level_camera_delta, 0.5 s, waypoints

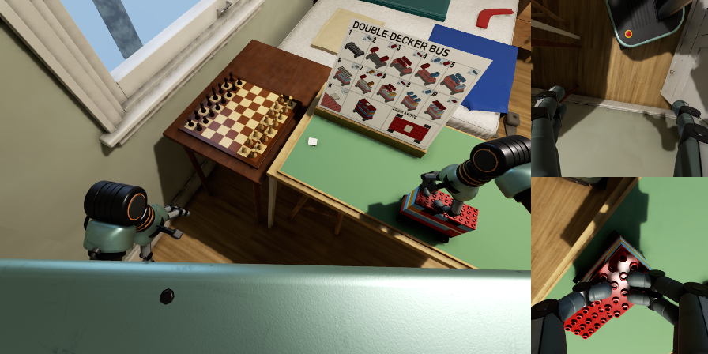R 465 627 255, 5 100 3, -27 -1 96, 15, tips 0 -17 129, 12 15 130, -12 15 131. L -253 620 148, 0 100 0, -38 0 -92, 126, tips 0 75 145, 12 -74 147, -12 -74 147. Base. Camera 772, 0 89 46, 100 0 0

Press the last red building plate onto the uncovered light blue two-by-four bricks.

R502504501500500500485t500504498i500496498m500497498 L500500500500500500500 B500500500
